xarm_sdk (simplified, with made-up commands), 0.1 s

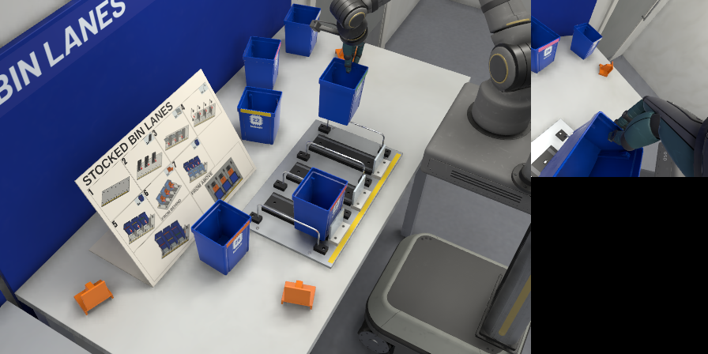R 425 67 227, -1 18 -98, -2 -98 -18, 0, tips 13 34 104, 18 42 105, 6 44 104. Base. Camera -32 1212 1159, 35 -57 -74, -86 -52 -1
arm.set_servo_cartesian([425.1, 66.8, 226.6, -169.6, 0.6, -1.0])
arm.set_gripper_position(0)
arm.move_thumb(13.2, 33.6, 104.0)
arm.move_index(18.0, 41.8, 105.4)
arm.move_middle(6.2, 43.7, 104.4)
base.move(0.0, 0.0, 0.0)

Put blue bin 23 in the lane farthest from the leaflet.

arm.set_servo_cartesian([365.6, 87.9, 191.7, -170.2, 1.4, -4.3])
arm.move_thumb(17.1, 62.5, 88.0)
arm.move_index(15.6, 21.8, 94.6)
arm.move_middle(4.3, 35.2, 100.0)
